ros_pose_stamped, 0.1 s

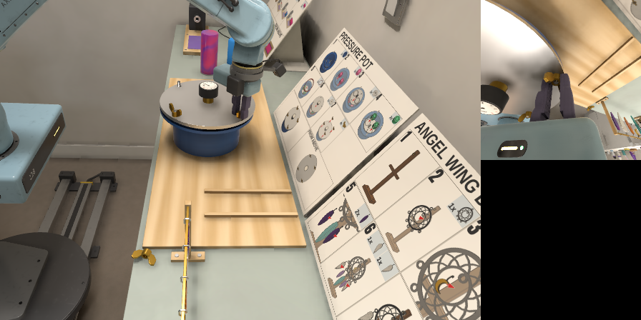R 661 -22 135, 0 0 -100, 70 -72 0, 14. Base. Camera 565 -737 549, 11 79 -60, 99 -8 8
pose: {position: {x: 0.6607, y: -0.0221, z: 0.1348}, orientation: {x: -0.926, y: -0.376, z: 0.000, w: 0.000}}
gripper: {position: 0.0135}
base: {forward: 0.0000, left: 0.0000, turn_left: 0.000}

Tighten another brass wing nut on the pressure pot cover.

pose: {position: {x: 0.6602, y: -0.0222, z: 0.1363}, orientation: {x: -0.955, y: -0.298, z: 0.000, w: 0.000}}
gripper: {position: 0.0000}
base: {forward: 0.0000, left: 0.0002, turn_left: 0.000}
